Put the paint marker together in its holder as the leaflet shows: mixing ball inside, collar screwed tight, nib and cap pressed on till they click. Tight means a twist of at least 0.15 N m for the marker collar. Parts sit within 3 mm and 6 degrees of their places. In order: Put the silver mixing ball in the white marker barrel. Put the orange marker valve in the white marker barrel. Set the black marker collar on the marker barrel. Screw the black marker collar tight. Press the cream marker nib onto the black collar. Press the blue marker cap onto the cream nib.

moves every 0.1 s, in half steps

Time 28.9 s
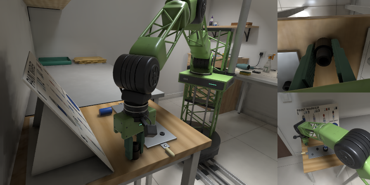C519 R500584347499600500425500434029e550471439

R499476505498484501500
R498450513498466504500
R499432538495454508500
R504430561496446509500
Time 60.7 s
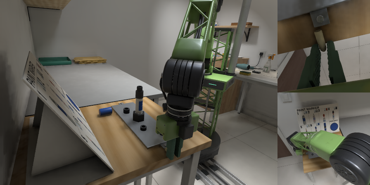C519 R530586348500600499588500548014e567460438

R499500498500500500486
hold
hold
hold
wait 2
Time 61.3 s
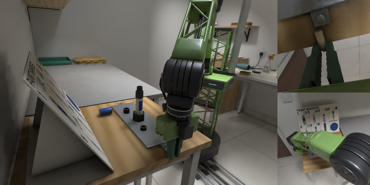C519 R529586348500600499588500548011e567460438

R500478504498498492500
R499454510496492481500
R491434531495488468500
R483430550493486457500
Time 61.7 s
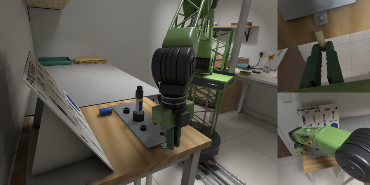C519 R529577351513599497584491553011e562455443

R476426561486486450500
R475426564480486447500
R473430567474486448500
R470426571468488449500
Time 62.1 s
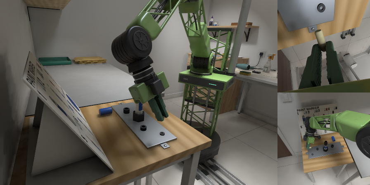C519 R524563363545589488573472563011e547447457

R468426571460492449500
R465428570456494449500
R461430572451498453500
R456432571446504456500
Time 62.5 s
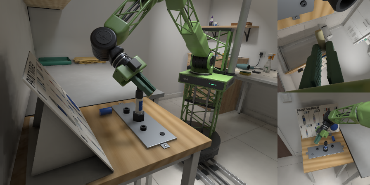C519 R517546379573560468558470576011e531443473

R455440569441510460500
R459452564439514464500
R469474546439518469500
R478496525447520473500
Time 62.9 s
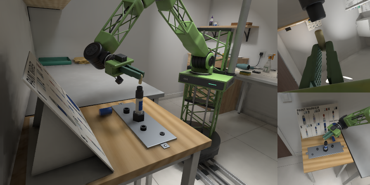C519 R508534394580513441560493580011e518444485

R488508512467512484500
R496508505
hold
hold
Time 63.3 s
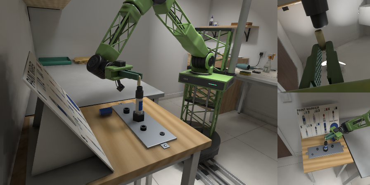C519 R506535395577499436564500577011e515448484

R500502500
hold
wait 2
R502502503
R504504507499500498500
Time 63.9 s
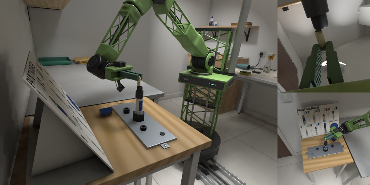C519 R506535396577499436564500577011e515448484

R504504507
R503504505
R502508503
R501514502
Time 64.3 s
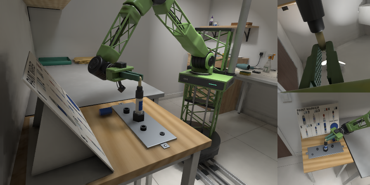C519 R507537397577498436564500577011e514449484

R500512500
hold
hold
R500504500
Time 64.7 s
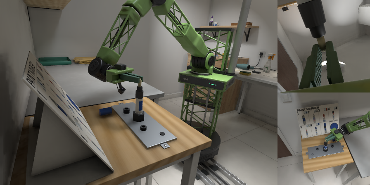C519 R507538397577498436564500577011e514450484

R500508500
R500510500
R500510500500500500519
hold
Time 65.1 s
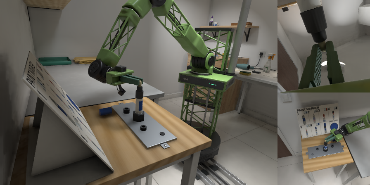C519 R507540397577498436564500577016e513451484

hold
hold
R500502500503500505500
R500506500519500524500
